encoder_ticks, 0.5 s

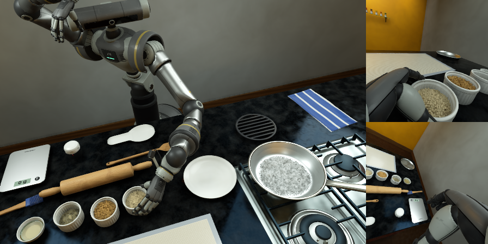R joints 149 9 -66 95 -82 114 -91, 426 72 460, 0 0 -100, 100 0 0, 81, tips 13 -10 103, 18 89 104, 3 89 105, -11 90 102, -24 88 86. L joints 35 52 1 75 84 -41 22, 690 478 30, 47 -64 -61, -84 -53 -10, 81, tips 14 13 102, 17 -83 104, 3 -81 106, -10 -79 102, -23 -79 90. Torso joints 206. Camera 1026 904 809, -64 -41 -65, -49 87 -6
3747,2148,1298,3126,1111,3348,1008,81,13,-10,103,18,89,104,3,89,105,-11,90,102,-24,88,86,2441,2643,2054,2905,2999,1579,2303,81,14,13,102,17,-83,104,3,-81,106,-10,-79,102,-23,-79,90,206

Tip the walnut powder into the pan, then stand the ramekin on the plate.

3747,2148,1298,3126,1111,3348,1009,81,13,-10,103,18,89,104,3,89,105,-11,90,102,-24,88,86,2399,2697,2107,2938,3031,1547,2327,67,10,-9,105,17,-60,106,3,-57,103,-10,-74,102,-23,-73,92,206
